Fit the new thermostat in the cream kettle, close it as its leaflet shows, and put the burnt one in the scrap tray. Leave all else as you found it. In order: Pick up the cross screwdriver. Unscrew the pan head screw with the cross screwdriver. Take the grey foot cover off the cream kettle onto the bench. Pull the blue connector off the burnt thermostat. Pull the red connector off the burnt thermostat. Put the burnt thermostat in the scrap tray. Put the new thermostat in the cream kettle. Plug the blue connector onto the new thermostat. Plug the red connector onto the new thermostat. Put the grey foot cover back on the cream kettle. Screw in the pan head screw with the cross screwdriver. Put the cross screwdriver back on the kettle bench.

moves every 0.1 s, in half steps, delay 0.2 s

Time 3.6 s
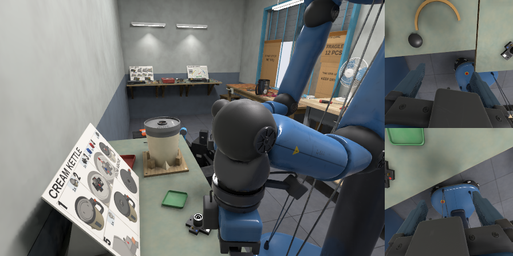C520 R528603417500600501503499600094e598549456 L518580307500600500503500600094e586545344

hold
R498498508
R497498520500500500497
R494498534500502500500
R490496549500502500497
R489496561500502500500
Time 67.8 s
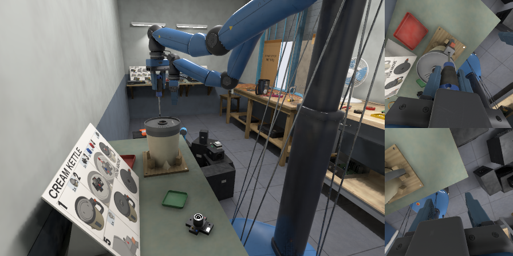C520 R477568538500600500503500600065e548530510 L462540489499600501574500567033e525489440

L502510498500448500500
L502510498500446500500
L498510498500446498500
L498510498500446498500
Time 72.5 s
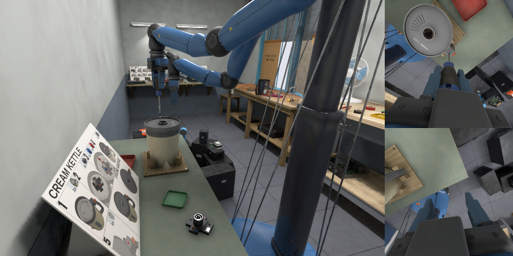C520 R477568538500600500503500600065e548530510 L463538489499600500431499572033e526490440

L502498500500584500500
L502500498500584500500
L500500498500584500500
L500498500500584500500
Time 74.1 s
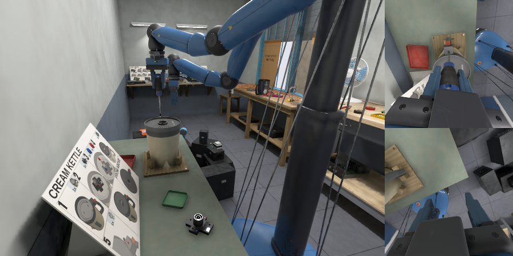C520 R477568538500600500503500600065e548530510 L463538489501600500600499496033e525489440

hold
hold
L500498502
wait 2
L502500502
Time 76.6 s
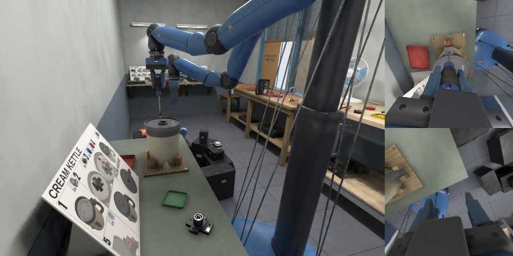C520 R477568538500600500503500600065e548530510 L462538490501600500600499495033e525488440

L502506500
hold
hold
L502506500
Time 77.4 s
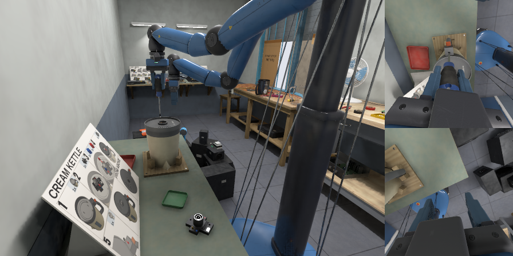C520 R477568538500600500503500600065e548530510 L462539490500600500600500495033e525489441

L502504498
L502506498
L502508498
hold
L500510498500488498500
L500510498500468498500
L500510498500452498500
L500510498500448498500
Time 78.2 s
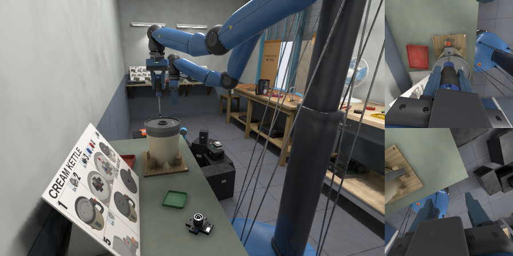C520 R477568538500600500503500600065e548530510 L462539490500600500600500502033e525489440

L500510498500448498500
L504510500500446500500
L504510500500446500500
L502508500500446498500
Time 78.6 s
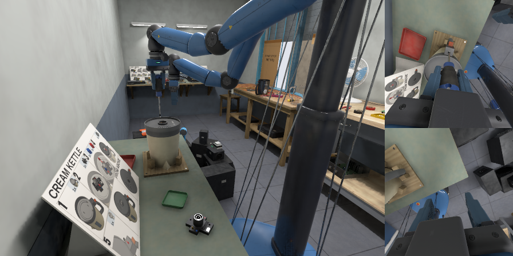C520 R477568538500600500503500600065e548530510 L462539489500600501592499540033e525489440

L502508500500446498500
L500510500500448498500
L500510500500448498500
L500510500500446498500
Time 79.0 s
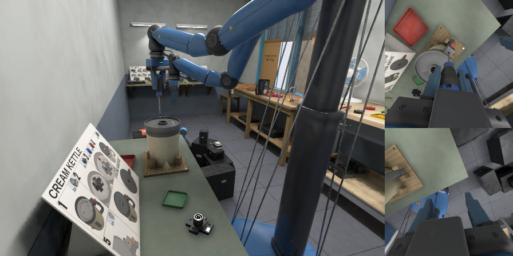C520 R477568538500600500502500600065e548530510 L462539489499600501569500573033e525489440

L500510500500446498500
L500510500500446498500
L502510500500446500500
L502510500500448500500
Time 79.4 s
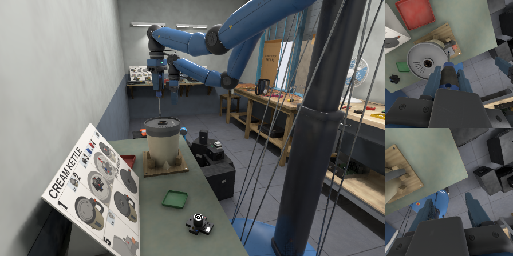C520 R477568538500600500503500600065e548530510 L463539489500600500535500594033e525488440

L500510496502448498500
L500508496502446498500
L502510498500446500500
L502510500500446500500
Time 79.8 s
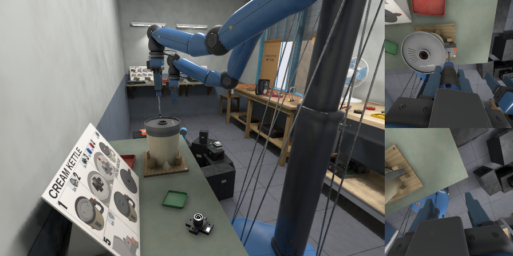C520 R477568538500600500503500600065e548530510 L463539489500600501496499600033e525489440

L498510500500446498500
L498510500500448498500
L502510500500448500500
L502510498500446500500
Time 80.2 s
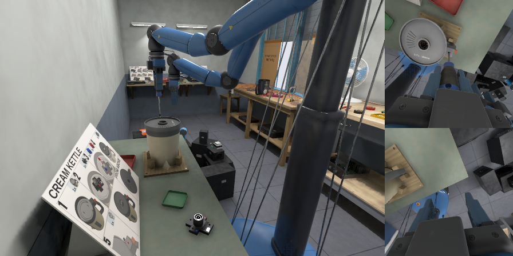C520 R477568538500600500503500600065e548530510 L463539489499600501457499590033e525489440

L502510498500446500500
L502510498500446500500
L500510500500446500500
L498510500500446498500
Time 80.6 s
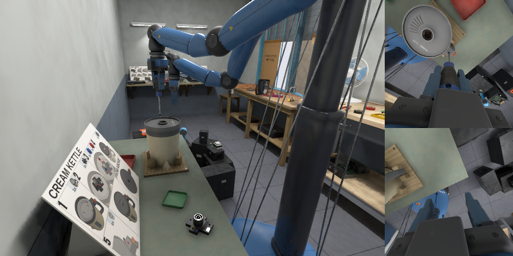C520 R477568538500600500503500600065e548530510 L464539489499600501425499566033e526490440

L498510500500448498500
L500510498500448500500
L500510498500446500500
L500510498500446500500
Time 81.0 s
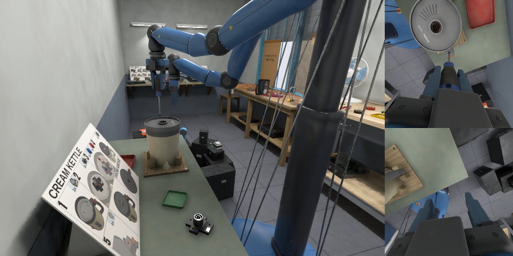C520 R477568538500600500503500600065e548530510 L463539489499600500405499532033e525489440

L500504498500460500500
L500498502498486500500
L500498500500504500500
L500498500500508500500
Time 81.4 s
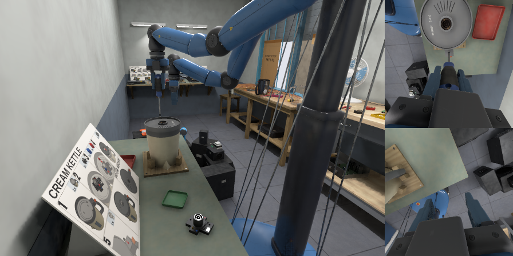C520 R477568538500600500503500600065e548530510 L464539489499600500400499500033e526490440

L500496500500506500500
hold
L500494500
L500494500
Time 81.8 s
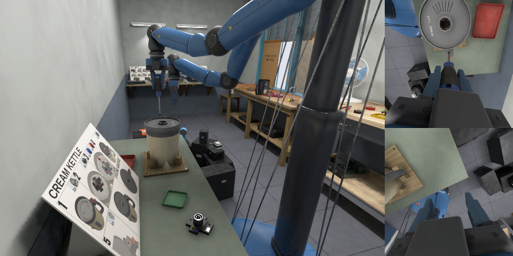C520 R477568538500600500503500600065e548530510 L464539489499600499400499505033e525489440

L500494500
hold
hold
hold
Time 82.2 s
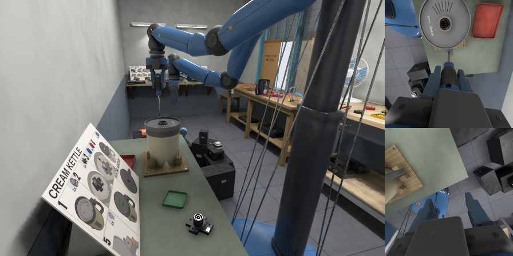C520 R477568538500600500503500600065e548530510 L464538489499600500400499505033e525489440

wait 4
L500498500500520500500
L502498500500554500500
L502498500500576500500
L502500500500582500500
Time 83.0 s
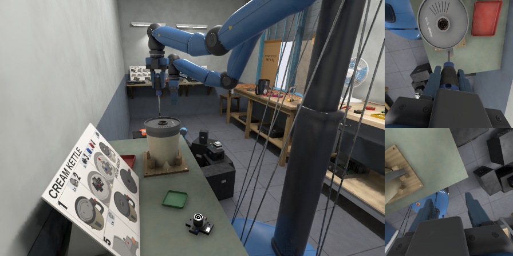C520 R477568538500600500503500600065e548530510 L463538489499600500401499516033e525489440

L502500500500584500500
L502500500500584500500
L502500500500584500500
L502500498500584500500
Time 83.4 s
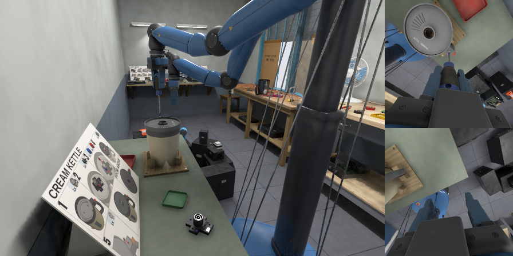C520 R477568538500600500503500600065e548530510 L464538489499600500430499571033e526489440

L502498498500584500500
L500498498500584500500
L500498500500584500500
L500498500500584500500
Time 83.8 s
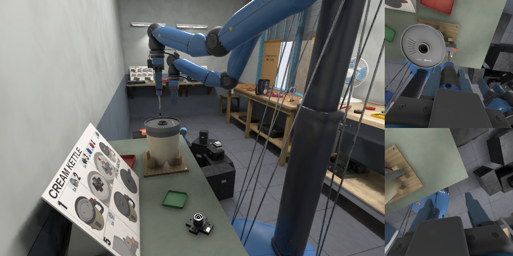C520 R477568538500600500503500600065e548530510 L463538489499600501487499599033e526490440

L500498500500584500500
L500500498500584500500
L500500502498584500500
L500498502498584500500
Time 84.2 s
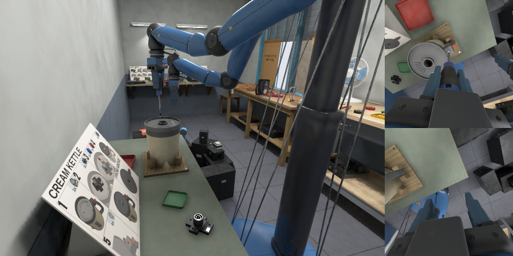C520 R477568538500600500503500600065e548530510 L463538489500600501549499587033e525489440

L500496500500584500500
L502498500500584500500
L502500500500584500500
L500498498500584500500
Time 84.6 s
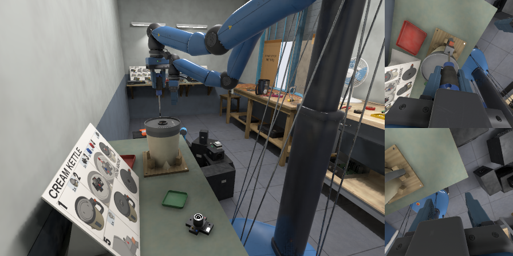C520 R477568538500600500503500600065e548530510 L462538489501600500588499548033e525489440

L500498498500564500500
L500498500500530500500
hold
hold
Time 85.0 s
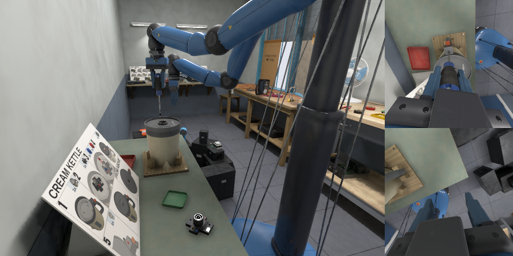C520 R477568538500600500503500600065e548530510 L462538489501600500599499489033e525489440

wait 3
L500502500
L500506500
L502506500
L502504500
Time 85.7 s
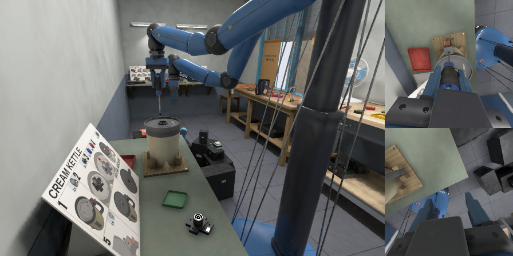C520 R477568538500600500503500600065e548530510 L462538490501600500599499489033e525488441

L502504500
L502506500
hold
hold
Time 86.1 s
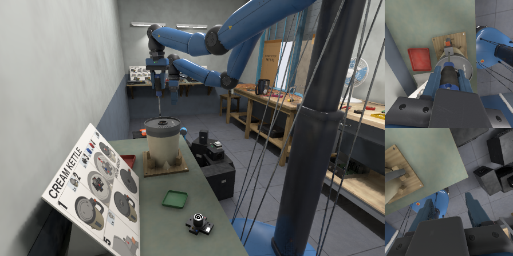C520 R477568538500600500503500600065e548530510 L462539490500600500599500489033e525489441

hold
hold
L500504498
L500500500500500500500
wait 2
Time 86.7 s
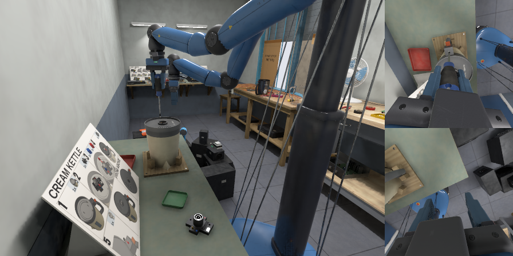C520 R477568538500600500503500600065e548530510 L462539490500600500599500489033e525489441

hold
L500498500
hold
L500500500
L500502500
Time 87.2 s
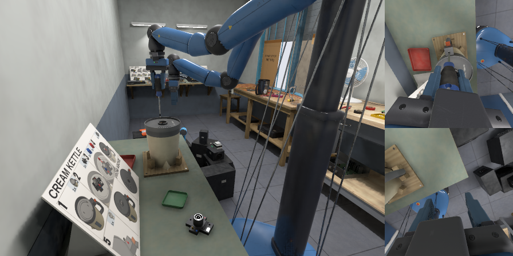C520 R477568538500600500503500600065e548530510 L462539490500600500599500489033e525489441

L500504500
L500506500500496500500
L500504500500490500500
L500504500500486500500
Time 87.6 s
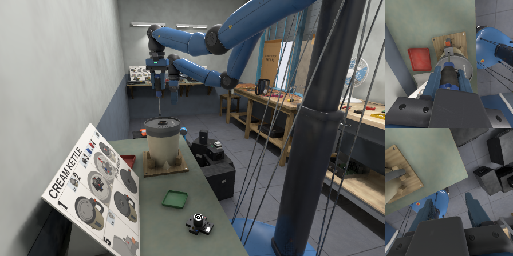C520 R477568538500600500503500600065e548530510 L462539490500600500599500489033e525488441

L500504500500484500500
L500500500500506500500
hold
hold
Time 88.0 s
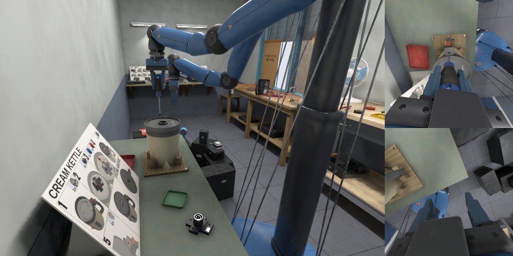C520 R477568538500600500503500600065e548530510 L462539490500600500600500497033e525488441

L500500500
hold
hold
L500502500
L500504500
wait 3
L500506500
hold
hold
L500504500
hold
L500506500
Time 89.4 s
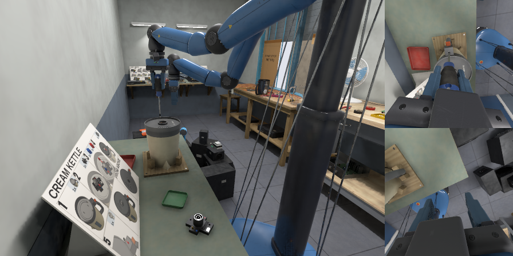C520 R477568538500600500503500600065e548530510 L462539490500600500600500492033e525488441

hold
L500508500
hold
L500508498
L500510498500488500500
L500510500500464500500
